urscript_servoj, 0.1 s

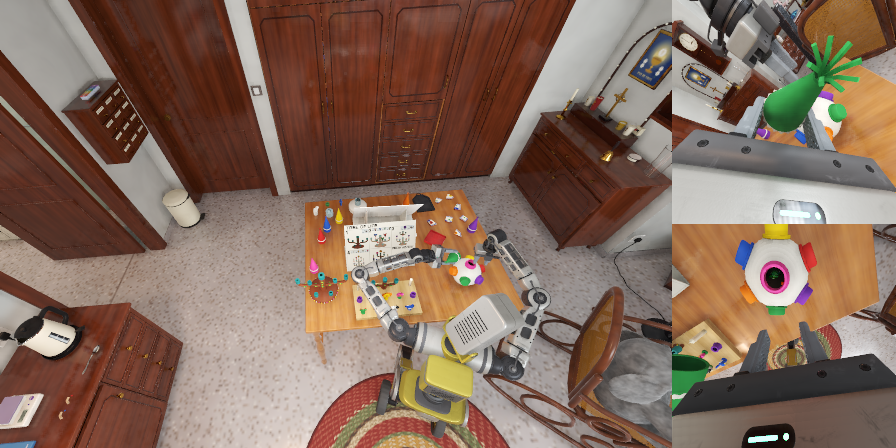R joints 118 15 -94 59 -69 107 37, 515 -101 271, 0 0 -100, 15 -99 0, 42. L joints 99 54 -83 112 -67 26 -72, 482 36 299, 41 -88 -24, -54 -3 -84, 52. Torso joints 300. Base. Camera -434 285 1517, 59 25 -77, 33 -94 -4
servoj([2.0552, 0.2698, -1.6363, 1.0214, -1.1984, 1.8663, 0.6432]) # right
rq_move(158) # right
servoj([1.7360, 0.9433, -1.4435, 1.9585, -1.1706, 0.4536, -1.2521]) # left
rq_move(134) # left
set_torso([0.300])
set_base([0.000, 0.000, 0.0000])

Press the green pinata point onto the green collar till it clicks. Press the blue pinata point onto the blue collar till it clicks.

servoj([1.8596, 0.8299, -1.6242, 2.0130, -1.5384, 0.3635, -0.9243]) # left
rq_move(158) # left
